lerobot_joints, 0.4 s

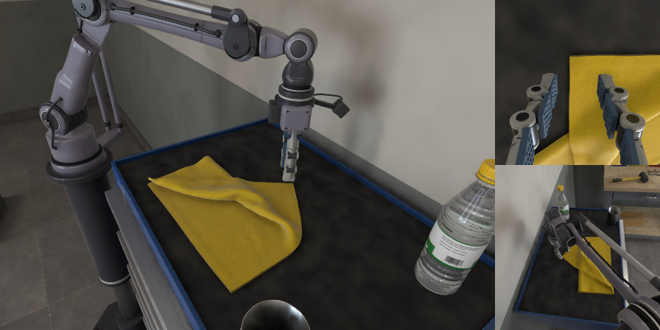R joints 6 35 98 -2 90 -17, 562 -65 56, 0 -3 -100, 19 -98 3, 40. Camera 584 -611 424, -16 81 -56, 98 20 2
{"j1.pos": 5.8, "j2.pos": 35.2, "j3.pos": 98.4, "j4.pos": -1.8, "j5.pos": 89.7, "j6.pos": -17.0, "grip.pos": 37}

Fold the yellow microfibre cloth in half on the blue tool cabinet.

{"j1.pos": 6.1, "j2.pos": 35.7, "j3.pos": 100.1, "j4.pos": -1.7, "j5.pos": 89.6, "j6.pos": -18.3, "grip.pos": 37}
